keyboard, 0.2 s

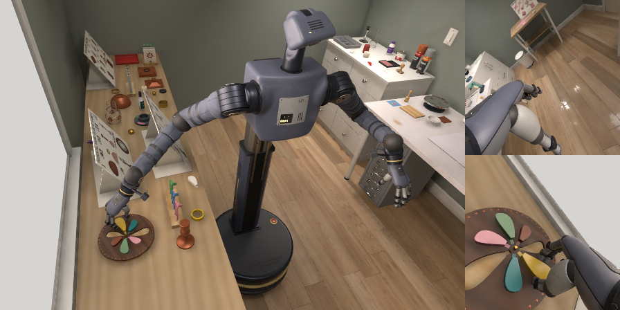R -392 1097 803, 0 100 -1, -71 0 -70, 30, tips 15 24 124, 23 68 125, 6 69 125, -10 43 57, -21 41 52. L 723 918 872, 0 100 0, -33 0 94, 96, tips 15 12 123, 21 -106 124, 4 -106 125, -13 -107 122, -28 -104 102. Base. Camera 1890, 5 65 76, 100 -7 0

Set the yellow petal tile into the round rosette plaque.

R> z2 thumb -1 -6 1 index 1 5 0 middle 0 4 1
